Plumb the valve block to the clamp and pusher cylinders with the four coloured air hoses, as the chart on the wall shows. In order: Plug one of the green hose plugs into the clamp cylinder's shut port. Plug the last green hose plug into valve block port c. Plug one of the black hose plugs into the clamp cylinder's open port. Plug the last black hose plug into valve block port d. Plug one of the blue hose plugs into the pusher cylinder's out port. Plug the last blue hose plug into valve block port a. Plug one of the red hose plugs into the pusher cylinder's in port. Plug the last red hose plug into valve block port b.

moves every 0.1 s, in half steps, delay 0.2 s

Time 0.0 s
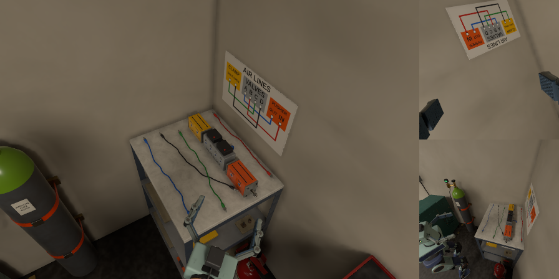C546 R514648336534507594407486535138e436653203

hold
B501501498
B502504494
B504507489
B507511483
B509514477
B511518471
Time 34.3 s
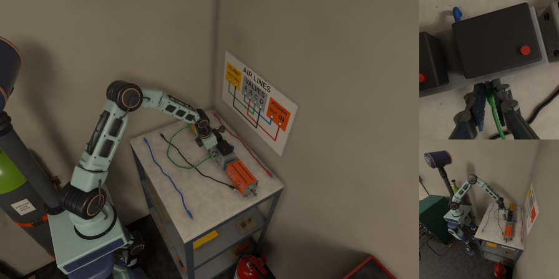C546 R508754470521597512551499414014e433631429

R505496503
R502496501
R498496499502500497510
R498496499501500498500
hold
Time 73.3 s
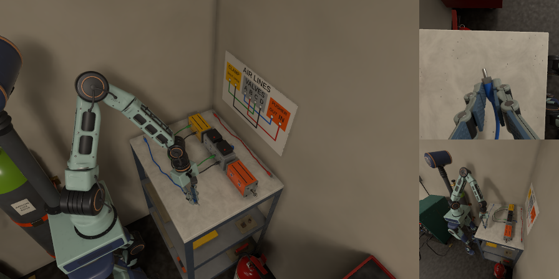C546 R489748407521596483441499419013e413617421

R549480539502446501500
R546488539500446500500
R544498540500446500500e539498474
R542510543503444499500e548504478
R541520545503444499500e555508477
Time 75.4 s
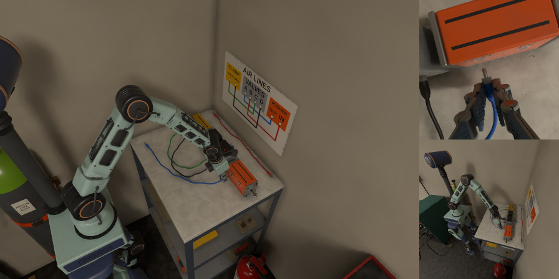C546 R521754436523596513551500414013e446623408

R510500506
R509500505
R507500504
R507500504
R507500504
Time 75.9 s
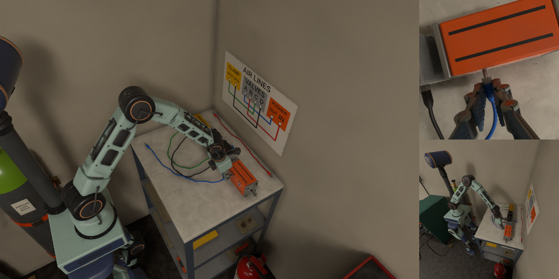C546 R523753437522597513551500414013e447625410

hold
hold
hold
R509500505
R512500507
R515502509
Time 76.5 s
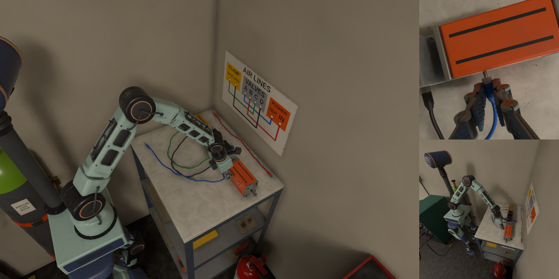C546 R524753438522597513551500414013e447625410

R514502508502500497500
R517502510
R521500512
R524500514
R527500516
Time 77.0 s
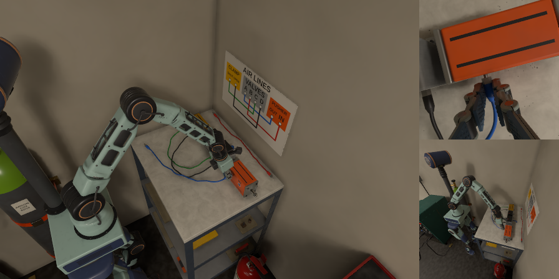C546 R525754438522597513551500414013e448626410

R531500518
R498504499499500502500
R495504497
hold
hold
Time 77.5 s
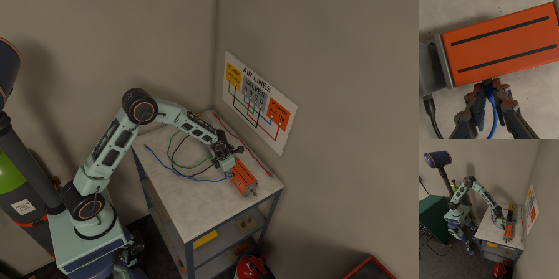C546 R526754439521597512551500414013e448626411

hold
hold
R493504496
R490504494
R488504493
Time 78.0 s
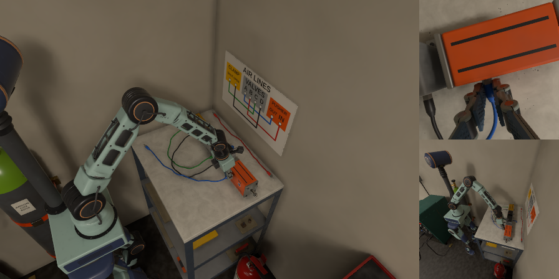C546 R526754439521597513551500414013e448626411

hold
hold
hold
R498498499500500500500
hold
hold
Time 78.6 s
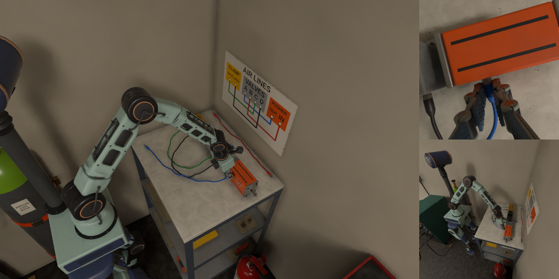C546 R526754439522597513551500414013e448626410

hold
R500500500
hold
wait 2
R500500500500500500518
hold
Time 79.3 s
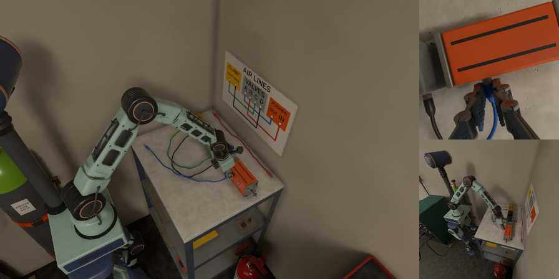C546 R526754439522597513551500414013e448626410

hold
hold
hold
hold
R497496498
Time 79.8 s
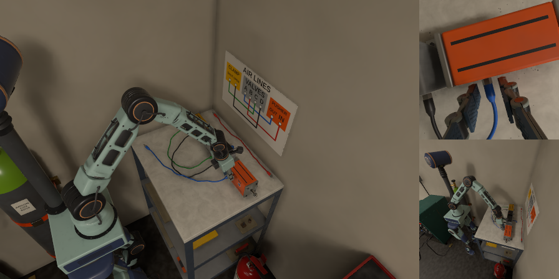C546 R526754439522597513551500414031e448626410

R485482491499500502500
R469464489498496503500
R450452498499486502500
R434450514500472500500
R421466532503458499500
R412486546503450499500
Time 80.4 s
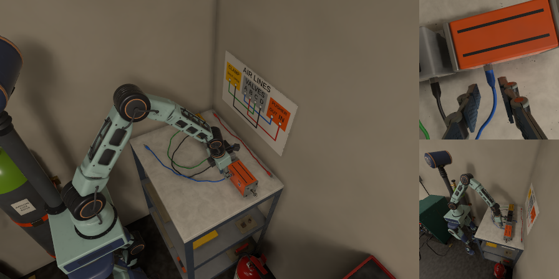C546 R518745438520597514557500418032e440618405

R411498552502448501500
R411498552502446501500
R411498552502444501500
R411496552502444501500
R412498550502446501500
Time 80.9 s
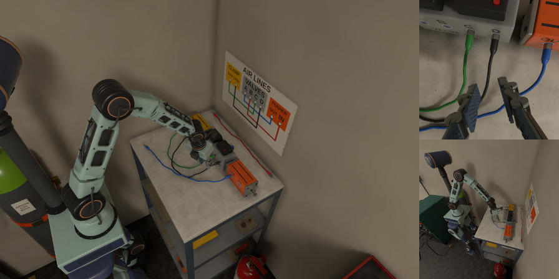C546 R494742451512596524589501454032e433612398

R410498549503446502500
R411498552503446502500
R411498552503446502500
R408502552503448502500
R407506551503450502500e497508521
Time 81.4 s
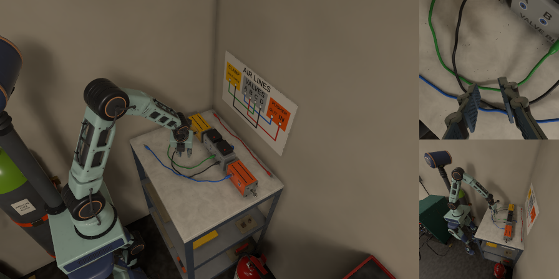C546 R469741464498596529600501504031e431611398

R407514551502452501500
R406520553502456501500
R408524552501458503500
R411526552501460503500
R417524546502464501500
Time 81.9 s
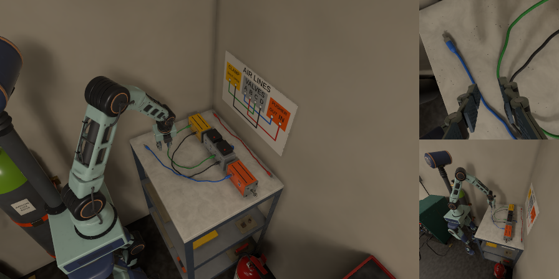C546 R444745478484595526588502547032e431614406

R428520539502470501500
R448514529502478501500
R465510519500484500500
R485504510
hold
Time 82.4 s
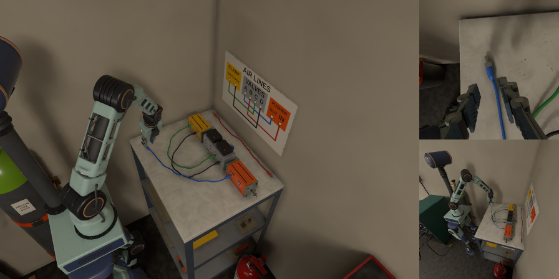C546 R425750489477595520571503570032e430619416

hold
R500500500502500501500
hold
hold
R499518506501502498500
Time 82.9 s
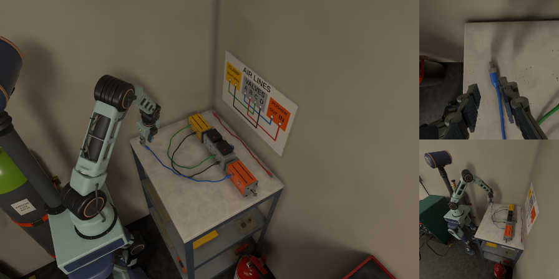C546 R423750490476595520569502572032e431620416

R499540513
R496556519
R494556518501502498500
R493542512
R494526506
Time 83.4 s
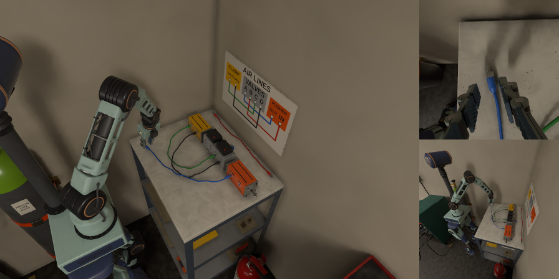C546 R423759493477595521570502571032e433626423

R499512502
hold
hold
R500506500500500500490
R500506500500500500490
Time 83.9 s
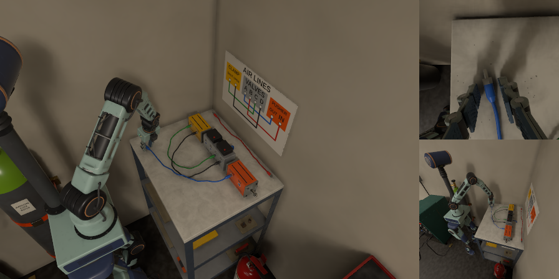C546 R422764494478595521571501571031e433628425

R500506500500500500490
R499506502500500500478
hold
hold
hold
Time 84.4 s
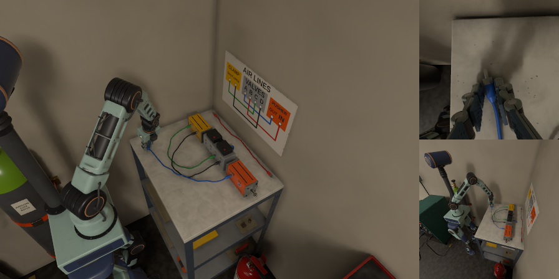C546 R422764494478595521571501571014e433628425

R500504500
hold
hold
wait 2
R500486496
R504464489500502500500
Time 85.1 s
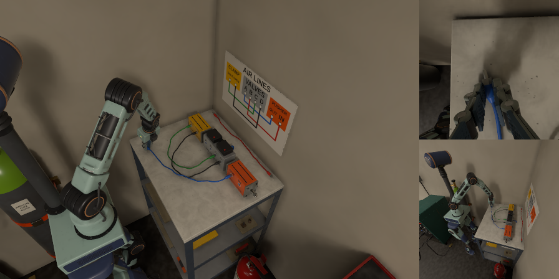C546 R422764494478595521571501571013e434628425

R518442485500512500500
R532436486500524500500
R545452492497538501500
R555472498498548499500
R558484500498550499500
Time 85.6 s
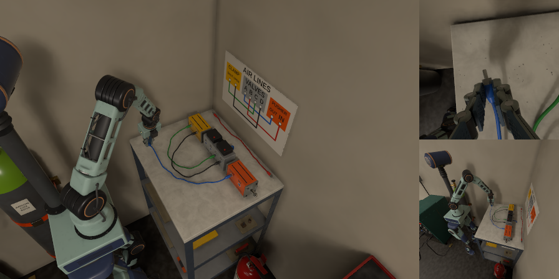C546 R428751491482595525582501557013e429619416

R561484499498552499500e473488498
R561482499498552499500e472488500
R560482501498552499500e473492502
R561484499498552499500e474496505
R559484498498552499500e473498507
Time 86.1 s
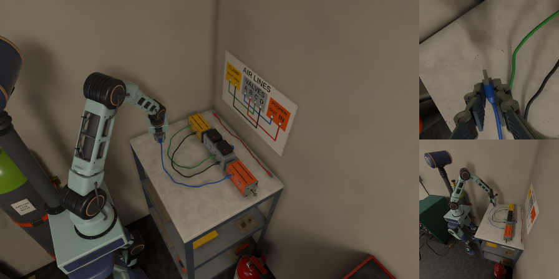C546 R445747491496596529599501512013e423616415

R559488495499552497500e475500511
R560492494499552497500e477502514
R559498491500552500500e481506521
R559504486500550500500
R559508484501550498500
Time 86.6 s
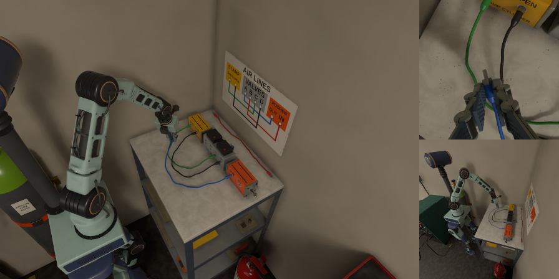C546 R461744489510596526593500463013e417616418

R559508484499552497500
R563514484498552499500
R566526486500550500500
R568536492500540500500
R563538500501530498500
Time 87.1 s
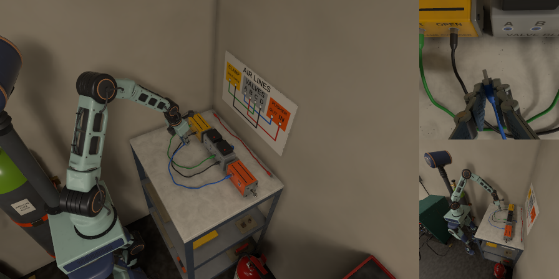C546 R478748485521596518565500424013e415622426

R550526509501520498500
R537512513501512498500
R518502509501506498500
R505500503
hold
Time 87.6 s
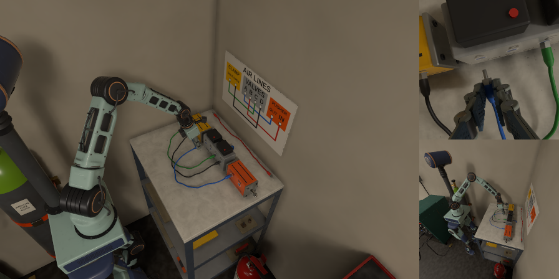C546 R490754487525596514551500414013e419630434

hold
R505500503499500502500
R509500508
R514500508
R512500507
